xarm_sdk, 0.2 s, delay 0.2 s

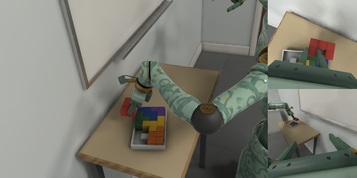R 428 -377 1017, 60 75 -28, 80 -55 26, 110. L 611 373 854, 44 9 -89, 21 -98 0, 28. Base. Camera 147 1124 1600, 41 -69 -59, -89 -43 -11
right.set_servo_cartesian([428.3, -377.0, 1017.0, 136.5, -67.7, 96.8])
right.set_gripper_position(850)
left.set_servo_cartesian([610.9, 373.3, 854.4, 180.0, -26.5, 12.0])
left.set_gripper_position(218)
base.move(0.0, 0.0, 0.0)

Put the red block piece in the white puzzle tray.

right.set_servo_cartesian([428.3, -377.3, 1016.9, 136.5, -67.7, 96.8])
left.set_servo_cartesian([549.1, 434.6, 848.9, 180.1, -26.1, 17.3])
left.set_gripper_position(0)
base.move(0.1, -0.2, 0.0)
